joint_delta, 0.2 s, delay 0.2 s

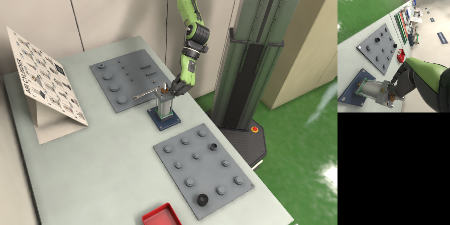R joints -24 35 117 -53 -11, 380 -372 158, 15 -60 -79, 92 38 -11, 0, tips 15 36 124, 16 58 125, 6 43 72, -10 41 64. Torso joints 945. Base. Camera 1085 -334 881, -64 -5 -77, -11 99 3

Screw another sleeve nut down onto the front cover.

R518494500459578500t501511497i502490497m500500495r500500496 B500500500
